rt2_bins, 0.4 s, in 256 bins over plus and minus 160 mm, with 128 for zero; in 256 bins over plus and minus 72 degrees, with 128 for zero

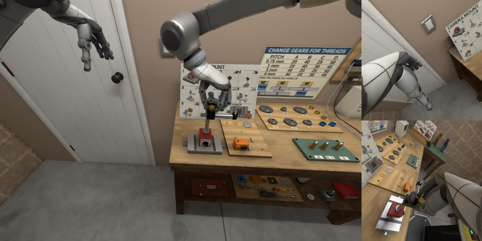R 528 -77 229, -1 0 -100, -22 -98 0, 17, tips 16 34 134, 26 66 135, 6 69 135, -11 44 70. L 586 293 353, 0 0 -100, -100 0 0, 104, tips 9 10 133, 25 -112 135, 7 -113 135, -11 -113 131. Base. Camera 142 7 485, 77 4 -64, 5 -100 0

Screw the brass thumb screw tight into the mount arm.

0 128 128 128 128 128 161 255 129 139 125 127 123 126 128 123 126 128 127 128 128 128 128 128 128 128 0 128 128 128 128 128 128 128 128 128 128 128 128 128 128 128
